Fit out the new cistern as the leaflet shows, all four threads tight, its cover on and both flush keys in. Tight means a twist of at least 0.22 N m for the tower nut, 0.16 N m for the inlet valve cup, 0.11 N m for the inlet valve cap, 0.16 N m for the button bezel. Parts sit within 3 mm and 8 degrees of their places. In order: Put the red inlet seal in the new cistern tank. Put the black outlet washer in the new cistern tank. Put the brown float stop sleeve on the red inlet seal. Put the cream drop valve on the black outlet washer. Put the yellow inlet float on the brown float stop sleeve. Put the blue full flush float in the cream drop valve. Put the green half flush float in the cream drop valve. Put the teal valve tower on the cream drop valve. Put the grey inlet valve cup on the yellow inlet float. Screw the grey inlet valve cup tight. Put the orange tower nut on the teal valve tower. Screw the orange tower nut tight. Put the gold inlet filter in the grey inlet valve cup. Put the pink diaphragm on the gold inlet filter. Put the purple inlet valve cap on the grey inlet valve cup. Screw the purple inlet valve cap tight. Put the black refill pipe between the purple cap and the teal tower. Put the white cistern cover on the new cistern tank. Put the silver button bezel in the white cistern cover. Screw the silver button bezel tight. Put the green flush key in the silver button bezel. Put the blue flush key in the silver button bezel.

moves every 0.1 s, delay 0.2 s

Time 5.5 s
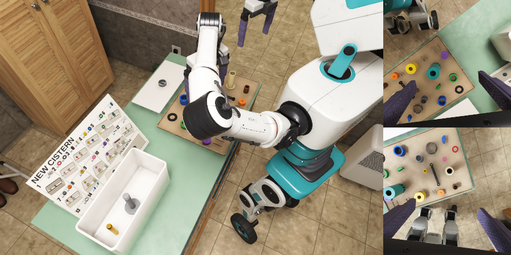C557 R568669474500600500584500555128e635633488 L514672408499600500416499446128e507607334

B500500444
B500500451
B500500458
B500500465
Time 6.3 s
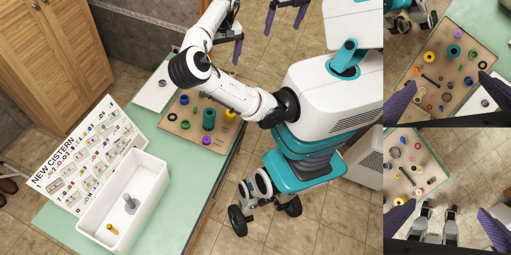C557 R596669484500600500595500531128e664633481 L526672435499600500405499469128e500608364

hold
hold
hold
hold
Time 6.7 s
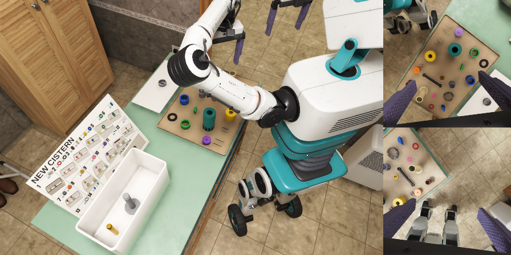C557 R596669484500600500595500530128e664633480 L527672435499600500405499470128e500608365

hold
L498499500501498500500
L494498502502496499500
L490498503503493497500
L486497504504489496500
L482496504505486495500e493512486
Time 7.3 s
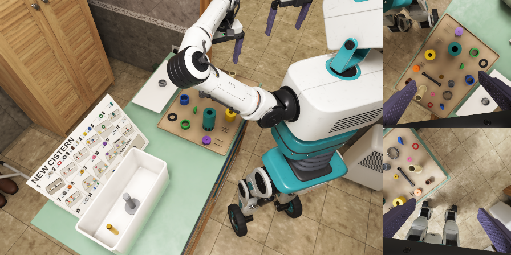C557 R596669484500600500595500530128e664633480 L525672436501600502406501466128e498610363

L478496505506483493500e492515483
L474498505507480492500e490520481
L470500506507478490500e489525481
L468502506507476488500e488530483
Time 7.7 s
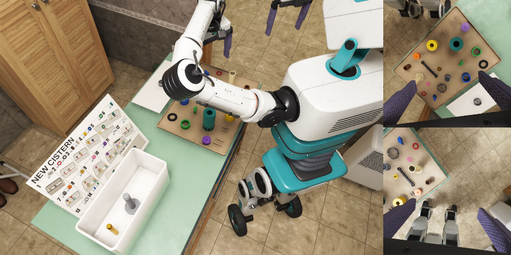C557 R596669484500600500595500530128e664633480 L516670438509599512418514445128e494617355

L468506506506475486500e488534484
L469511507505475485500e488538488
L471517510504474483500e488542492
L474522513503475481500
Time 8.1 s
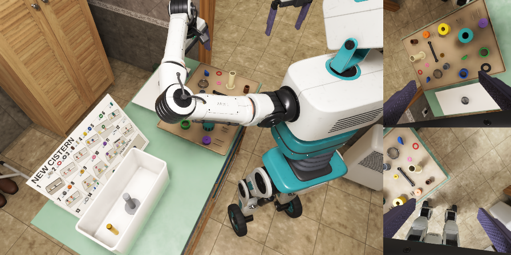C557 R596669484500600500595500530128e664633480 L502672440521594528448535422128e489633349

L479528517501477479500e489546506
L487533523498479478500e491546513
Re500501500 L496536529496481479500e493546521
L505538535494483480500e495544528
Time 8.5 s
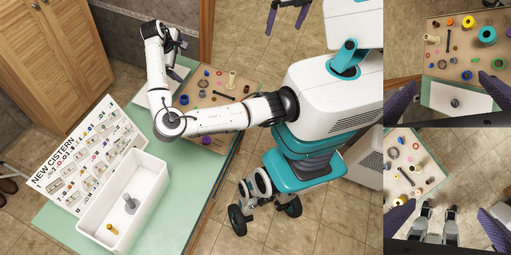C557 R596669484500600500595500530128e664633480 L491683447537583542494547412128e484654351

L515536542493486481500e497539538
L525536546490489482500e500532544
L534533548488491485500e503525549
L541530546485493487500e507519552
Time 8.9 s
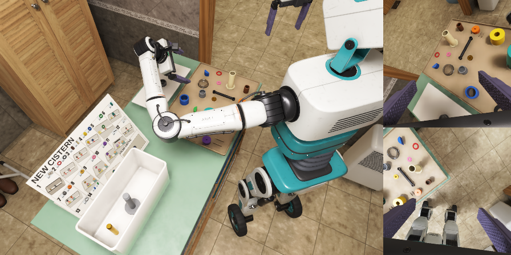C557 R596669484500600500595500530128e664633480 L495699464552573544529534410128e483672368

L546528541481493490500e511514555
L548526535478494494500e514505556
L547522531478494498500e516495555
L543516528479494503500e519489552
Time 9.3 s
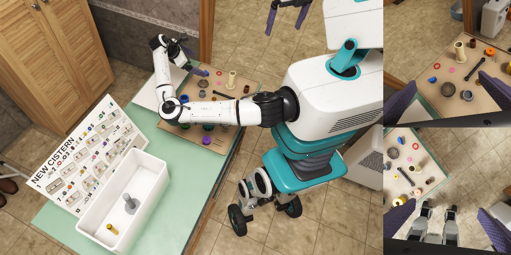C557 R596669484500600500595500530128e664633480 L514713483561573531543503410128e487678393

L538512524480494507500e522484550
L532507522482493511500e524478545
L524503520485492514500e525476539
L518499518488491516500e526475535
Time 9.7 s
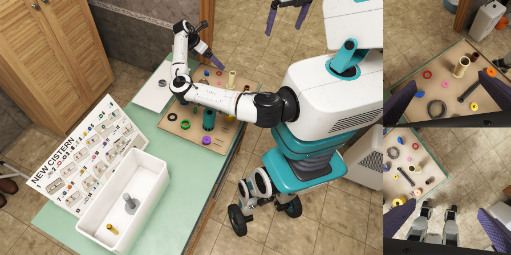C557 R596669484500600500595500530128e664633480 L533720495555583510551476418128e497670416

L511496517491491517500e526472531
L506492515493491517500e525473525
L502489514495491516500e525475520
L499487513497491516500e523478516
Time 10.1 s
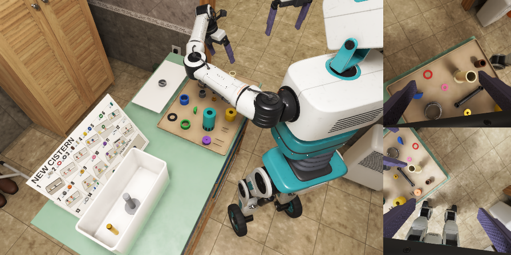C557 R596669484500600500595500530128e664633480 L540718504529596499570478432128e509659430

L497486512499491514500e520479513
L496487510500493512500e517481509
L496488508501494510500e514485508
L497490506501495508500
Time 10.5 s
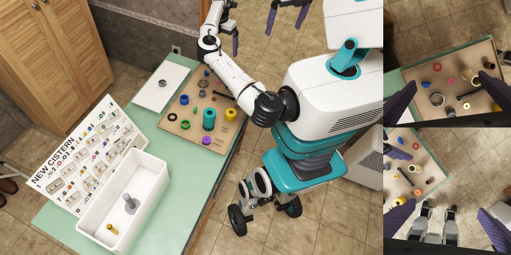C557 R596669484500600500595500530128e664633480 L539713509511599499581491441128e519649437

L498493504501497505500
L499497502
hold
L500500500500500500500
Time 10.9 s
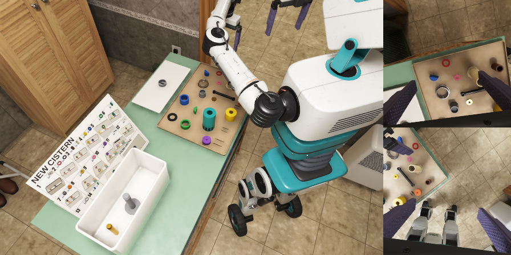C557 R596669484500600500595500530128e664633480 L538709511500600500585500447128e522646438

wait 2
L501500500500500500460
L500500500500500500460
L500500500500500500460
hold
L500500500500500500460
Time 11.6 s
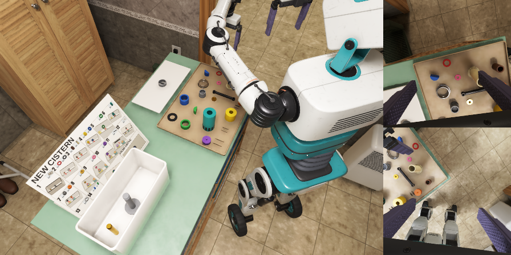C557 R596669484500600500595500530128e664633480 L538709511500600500585500447126e522646438

L500500500500500500460
hold
hold
L500507500
